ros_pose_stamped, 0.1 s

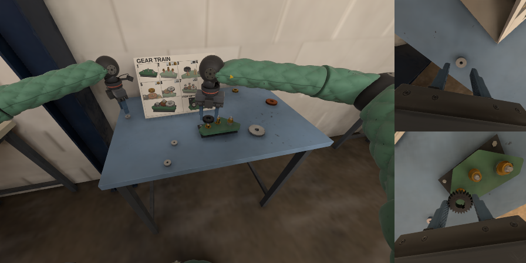R 659 -24 94, 0 0 -100, -13 -99 0, 51. L 763 409 59, 0 0 -100, -71 -71 0, 44. Camera 146 6 483, 73 3 -68, 4 -100 0
right_pose: {position: {x: 0.6591, y: -0.0237, z: 0.0939}, orientation: {x: 0.998, y: -0.063, z: 0.001, w: 0.001}}
right_gripper: {position: 0.0509}
left_pose: {position: {x: 0.7627, y: 0.4089, z: 0.0586}, orientation: {x: -0.924, y: 0.383, z: -0.001, w: 0.000}}
left_gripper: {position: 0.0444}

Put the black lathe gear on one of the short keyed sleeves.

right_pose: {position: {x: 0.6602, y: -0.0239, z: 0.0845}, orientation: {x: 0.998, y: -0.063, z: 0.001, w: 0.001}}
right_gripper: {position: 0.0411}
left_pose: {position: {x: 0.7626, y: 0.4089, z: 0.0587}, orientation: {x: -0.924, y: 0.383, z: -0.001, w: 0.001}}
